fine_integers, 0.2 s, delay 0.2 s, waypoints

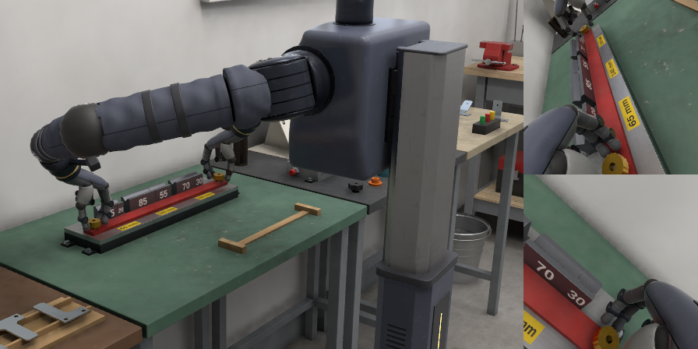R 540 -228 59, 0 -1 -100, 100 4 0, 35, tips 15 22 124, 24 72 125, 6 71 125, -10 41 63, -22 40 57. L 564 200 59, -1 1 -100, -6 100 1, 34, tips 15 -22 124, 24 -71 125, 6 -71 125, -10 -41 62, -22 -39 58. Base. Camera -629 1330 689, 53 -79 -31, -83 -56 1
53984,-22848,5931,21737,22676,-104,3486,1495,2155,12401,2407,7162,12517,608,7120,12474,-963,4124,6276,-2192,4007,5712,56360,19992,5926,955,-31329,-164,3447,1455,-2177,12386,2391,-7122,12549,642,-7127,12513,-992,-4084,6200,-2160,-3897,5806,0,0,0

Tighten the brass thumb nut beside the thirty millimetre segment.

54035,-22799,5947,14976,27643,17,3521,1569,2164,12424,2406,7168,12514,606,7084,12471,-962,4120,6516,-2150,3968,5835,56637,19937,5926,9225,-29988,-28,3533,1450,-2113,12384,2395,-7041,12550,646,-7211,12562,-989,-4085,6516,-2130,-3901,5865,99,0,2
